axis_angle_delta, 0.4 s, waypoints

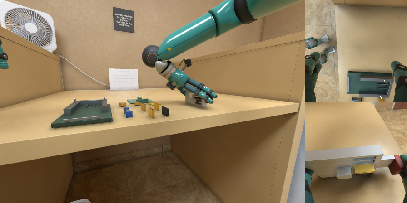R 377 -544 897, -39 -69 -61, -88 48 1, 126, tips 0 -83 140, 12 83 140, -12 83 140. L 561 -4 1001, 0 0 -100, 90 -43 0, 126, tips 0 75 145, 12 -74 147, -12 -74 147. Head -46 10. Camera 160 -67 960, 69 -70 -17, -72 -70 0

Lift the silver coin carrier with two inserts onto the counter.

right position: 0.0 0.1 -0.2; rotation: 0.65 -0.68 -0.33 0.6; thumb: 0.0 2.2 0.8; index: 0.0 -1.7 0.7; middle: 0.0 -1.9 0.7
left position: 0.0 0.0 0.0; rotation: 0.01 -0.10 -0.99 0.4
